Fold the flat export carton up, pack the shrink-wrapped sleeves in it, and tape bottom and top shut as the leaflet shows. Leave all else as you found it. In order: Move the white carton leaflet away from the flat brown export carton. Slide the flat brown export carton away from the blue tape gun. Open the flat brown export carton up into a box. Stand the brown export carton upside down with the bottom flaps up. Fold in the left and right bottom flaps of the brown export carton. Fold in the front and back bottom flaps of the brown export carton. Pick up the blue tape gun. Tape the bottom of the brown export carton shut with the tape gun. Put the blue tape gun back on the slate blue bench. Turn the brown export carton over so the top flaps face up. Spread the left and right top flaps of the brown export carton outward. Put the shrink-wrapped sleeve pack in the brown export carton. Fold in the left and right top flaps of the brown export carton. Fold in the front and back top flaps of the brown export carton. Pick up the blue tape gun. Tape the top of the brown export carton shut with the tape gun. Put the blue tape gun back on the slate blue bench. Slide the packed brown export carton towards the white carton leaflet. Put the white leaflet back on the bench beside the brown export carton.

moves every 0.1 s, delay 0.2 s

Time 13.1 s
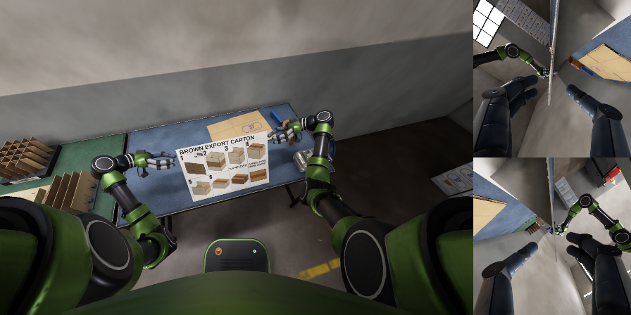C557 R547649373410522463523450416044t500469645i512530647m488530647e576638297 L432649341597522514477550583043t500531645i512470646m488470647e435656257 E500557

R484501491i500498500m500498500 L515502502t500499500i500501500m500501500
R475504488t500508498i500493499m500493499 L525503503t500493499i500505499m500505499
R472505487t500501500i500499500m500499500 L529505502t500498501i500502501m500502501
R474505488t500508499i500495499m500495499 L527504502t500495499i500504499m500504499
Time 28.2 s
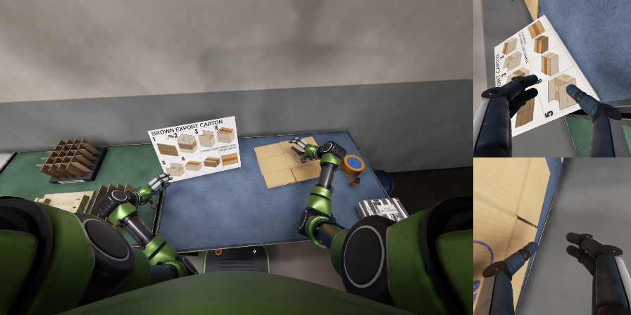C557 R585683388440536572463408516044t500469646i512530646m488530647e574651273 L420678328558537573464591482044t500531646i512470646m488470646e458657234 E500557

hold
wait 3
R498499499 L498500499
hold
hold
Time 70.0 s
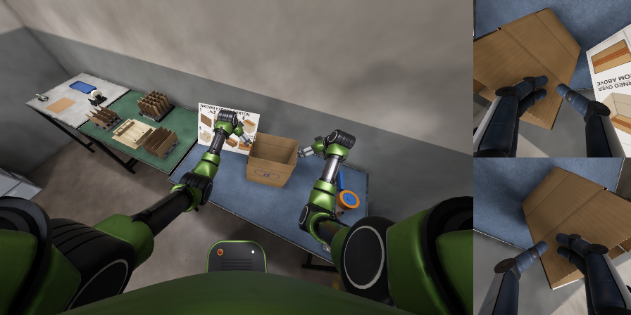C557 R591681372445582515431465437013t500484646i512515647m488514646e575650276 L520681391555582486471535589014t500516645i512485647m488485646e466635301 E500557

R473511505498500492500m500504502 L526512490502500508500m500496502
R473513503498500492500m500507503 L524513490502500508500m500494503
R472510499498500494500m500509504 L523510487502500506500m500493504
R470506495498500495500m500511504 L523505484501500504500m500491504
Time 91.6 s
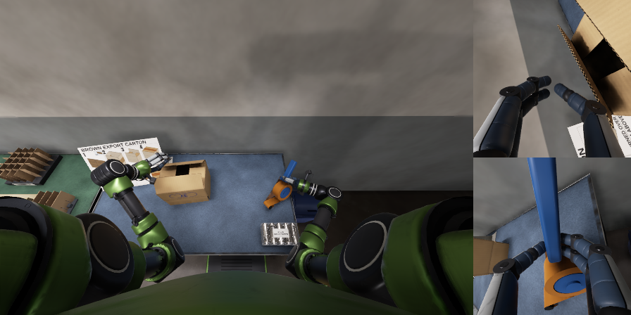C557 R573702344455561565583555506016t500485644i512517646m488518648e559658244 L421658348558537573463591482005t500512646i512490646m488490646e443657249 E500557

hold
hold
hold
R500498499
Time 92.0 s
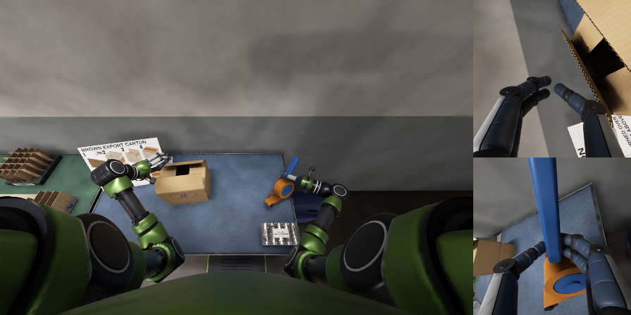C557 R573693344455561566583555506016t500485644i512517646m488518648e559658243 L421658348558537573463591482005t500512646i512490646m488490646e444657249 E500557

hold
L505499500501502501500t500501500i500498500m500499500
R500498499t500519491m500477490 L513499503503505503500
R500497499 L526499507505510506500t500504500i500495500m500495500
L539499513508516509500m500496500
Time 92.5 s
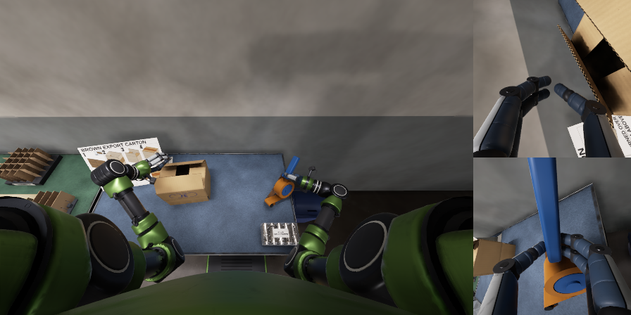C557 R573693344455561566583555506016t500485644i512517646m488518648e558658243 L421658348558537573463591482005t500512646i512490646m488490646e443657249 E500557

R500497499 L553500518511522512500t500507500i500493500m500492500
R500497498 L565501523513527515500
R500496498 L575500526515530517500t500507500i500493500m500493500
R500495498 L580499527516532518500t500506500i500493500m500494500
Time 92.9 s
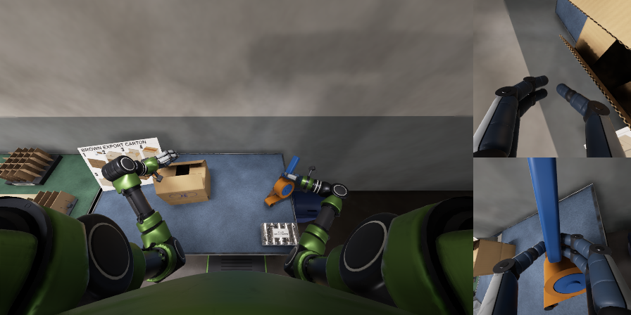C557 R573693344455561566583555506016t500485644i512517646m488518648e559658243 L432658352565538566454588495015t500517646i512485646m488485646e445658249 E500557

R500494499 L582498526516532518500t500507500i500493500m500493500
R500494499 L582499525517533518500t500507500i500493500m500493500
R500495499 L582500525517533518500t500507500i500493500m500493500
R500495498 L583500525517533518500t500508500i500492500m500492500
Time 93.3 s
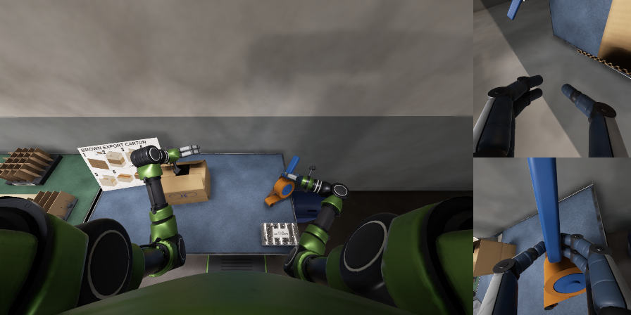C557 R573692344455561566583555506016t500485644i512517646m488518648e558658243 L457658360577542548441576527031t500525646i512476646m488477646e445657253 E500557

L583499525516532518500t500506500i500493500m500493500
R501495499 L583499525516532518500t500508500i500492500m500492500
R501495499 L582498525517532518500i500494500m500493500
R500494499 L582497525517533518500t500508500i500492500m500492500
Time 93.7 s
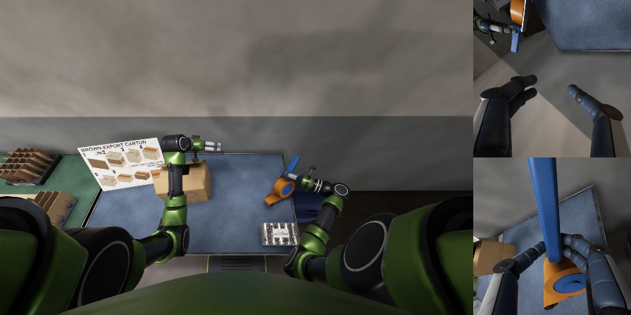C557 R573690344455561566583555506016t500485644i512517646m488518648e558658242 L483659368581552527444556561049t500534646i512468646m488468647e448655263 E500557

R500495499 L582497525517533519500t500506500m500494500
R499495498t500519492m500476489 L583497526517533519500t500508500i500491500m500492500
R499495498 L579497525516531518500t500506500
R499495498 L573496523514528516500t500507500i500492500m500492500
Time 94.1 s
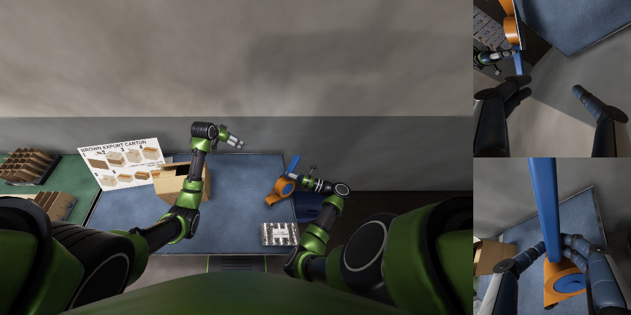C557 R573689344455561566583555506016t500485644i512517646m488518648e558658242 L510659376576565508463533587066t500542646i512459647m488459647e456650278 E500557

L560496519512523513500t500506500i500494500m500493500
R500496498 L547496514510518510500t500505500i500495500
L531497509507512507500
L516498504
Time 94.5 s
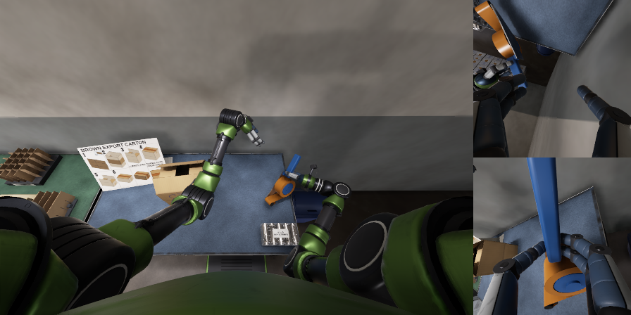C557 R573688344455561566583555506016t500484644i512517646m488518648e557658242 L533659383563578496489514598082t500550646i512451647m488451647e468641292 E500557

L506499501502503501500
hold
hold
R499498499
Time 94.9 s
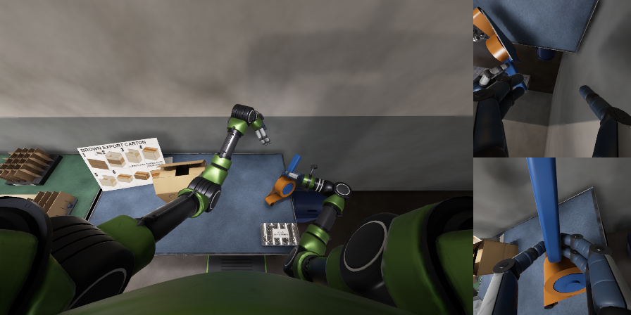C557 R573688344455561566583555506016t500484644i512517646m488518648e557658242 L541659386557582494499508600087t500553646i512448647m488449647e473636296 E500557

hold
hold
R498498499 L497499499
hold
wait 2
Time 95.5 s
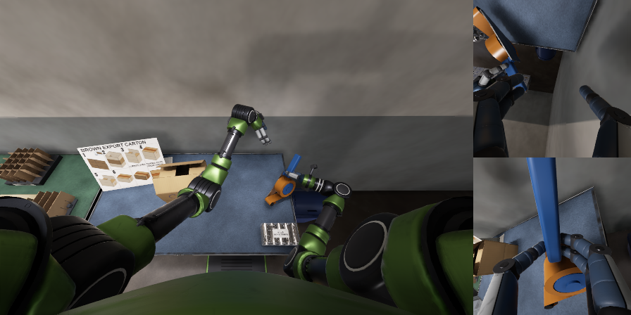C557 R573688344455561566583555506016t500484644i512517646m488518648e558658242 L541659386558582494499507600087t500553646i512448647m488448647e474636296 E500557

L498498498
hold
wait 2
L499499499 B498504501
B495512502
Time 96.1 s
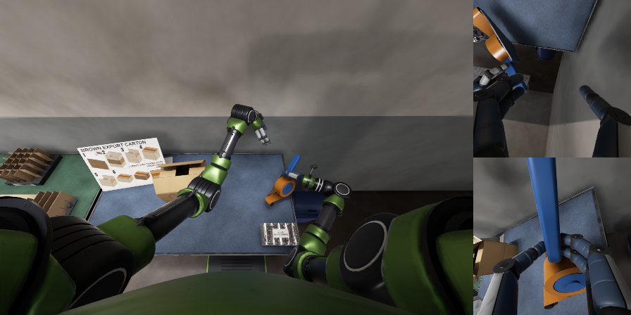C557 R573688344455561566583555506016t500484644i512517646m488518648e557658242 L541659386558582494499507600087t500553646i512448647m488448647e473636296 E500557

R497497498 B492521503
B489529505
Rt500518492m500475488 B485537506
B482544507
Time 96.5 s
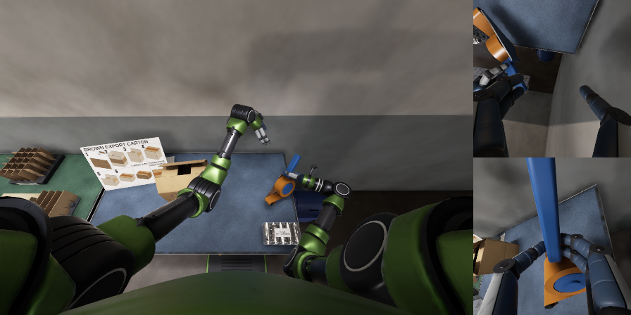C557 R571688344455560566583555506016t500484644i512517646m488518648e555658241 L540659386557582494499508600087t500553646i512448647m488448647e471636295 E500557

B480551508
B478556510
B476560510
B474562510
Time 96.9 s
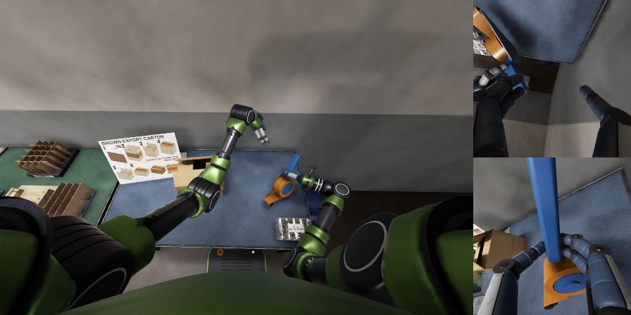C557 R572688344455561566583555506016t500484644i512517646m488517647e557658241 L540659386558582494499507600087t500553646i512448647m488448647e473637296 E500557

B473565511
B473566511
B474566511
B474564511
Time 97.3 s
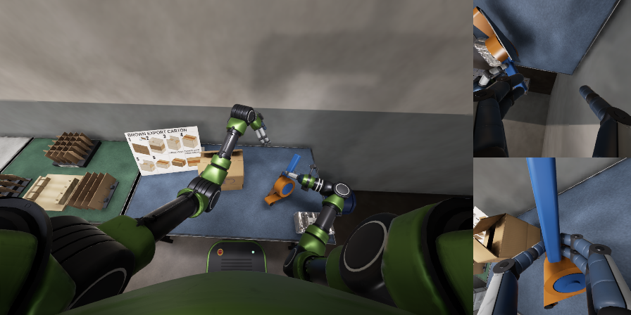C557 R572688344455561566583555506016t500484644i512517646m488517647e557658241 L541659386558582494499507600087t500553646i512448647m488448647e473636296 E500557

B475561510
B476558509
B479553509
B481547508
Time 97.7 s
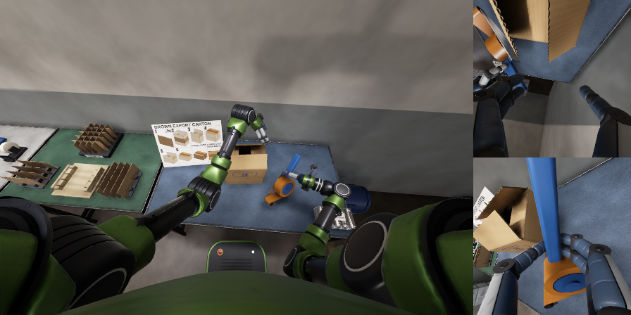C557 R573688344455561566583555506016t500484644i512517646m488517647e558658242 L541659386558581494499507600087t500553646i512448647m488448647e474636296 E500557

R501499499 B484541507
B486534506
B490525504
B493517503
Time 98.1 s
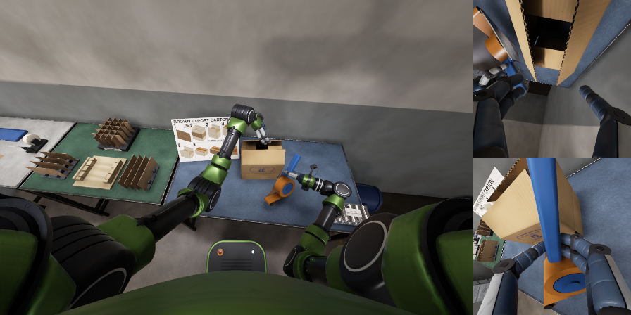C557 R573688344455561566583555506016t500484644i512517646m488517647e557658242 L542658386558581494499507600087t500553646i512448647m488448647e473636296 E500557

B497508501
hold
hold
hold
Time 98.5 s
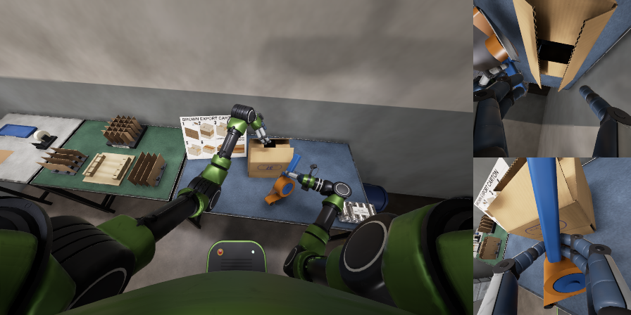C557 R573688344455561566583555506016t500484644i512517646m488517647e559658242 L542658386558581494499507600087t500553646i512448647m488448647e475636297 E500557

hold
hold
hold
hold
